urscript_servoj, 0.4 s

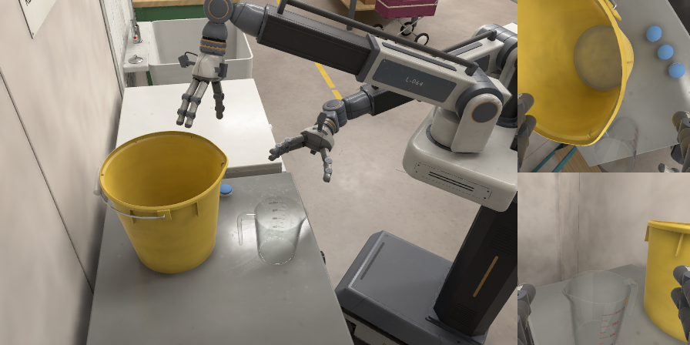R joints -54 76 127 99 -44 -24, 334 502 206, -12 99 -6, 98 13 14, 126, tips 0 -75 146, 12 74 147, -12 74 147. L joints 34 108 228 -21 -97 58, 546 612 325, -6 38 -92, 10 -92 -39, 126, tips 0 75 145, 12 -74 146, -12 -74 147. Torso joints 692. Camera -50 1234 867, 44 -63 -64, -82 -58 1
servoj([-0.9400, 1.3327, 0.127, 1.7331, -0.7648, -0.4180]) # right
rq_move(0) # right
set_thumb([0.000, -0.075, 0.146]) # right
set_index([0.012, 0.074, 0.147]) # right
set_middle([-0.012, 0.074, 0.147]) # right
servoj([0.5970, 1.8840, 0.228, -0.3617, -1.6987, 1.0082]) # left
rq_move(0) # left
set_thumb([0.000, 0.075, 0.145]) # left
set_index([0.012, -0.074, 0.146]) # left
set_middle([-0.012, -0.074, 0.147]) # left
set_torso([0.692])

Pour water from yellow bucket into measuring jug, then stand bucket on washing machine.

servoj([-0.9905, 1.2812, 0.141, 1.8545, -0.6762, -0.4028]) # right
servoj([0.5443, 1.8584, 0.235, -0.4606, -1.6479, 1.0957]) # left
